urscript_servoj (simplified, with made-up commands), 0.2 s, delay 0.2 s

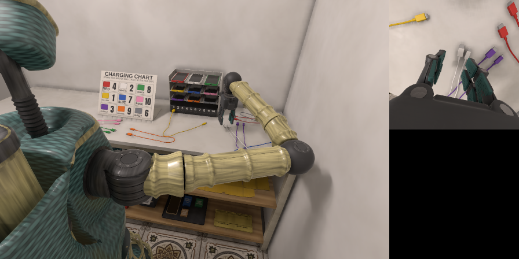R joints 88 74 104 106 92 96 -167, 684 -491 827, 9 3 -100, 32 -95 0, 48. Torso joints 407. Base. Camera -329 -453 1392, 84 11 -54, 15 -99 3
servoj([1.5309, 1.2986, 1.8228, 1.8467, 1.5988, 1.6823, -2.9198])
rq_move(146)
set_torso([0.407])
set_base([0.000, 0.000, 0.0000])

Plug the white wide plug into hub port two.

servoj([1.5174, 1.3070, 1.8060, 1.8287, 1.5864, 1.6515, -2.9407])
